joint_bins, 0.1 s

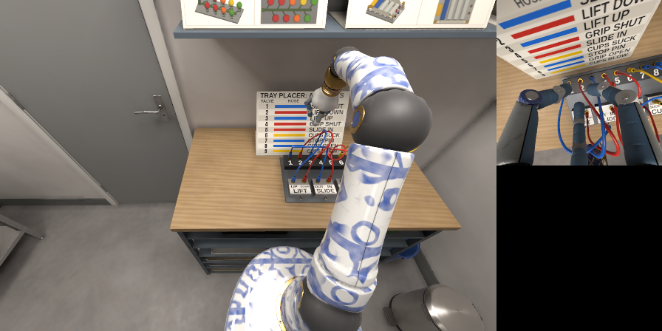R joints 17 30 7 75 1 57 123, 651 -106 270, 33 1 -94, -65 -72 -24, 26, tips 0 -21 147, 18 11 146, -18 11 147. Torso joints 597. Base. Head 0 50. Camera 17 151 738, 64 0 -77, 0 -100 0

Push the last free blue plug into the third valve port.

127 120 128 136 129 124 130 48 128 128 128 128 128 128 128 128 128 128 128 128 128 128 128
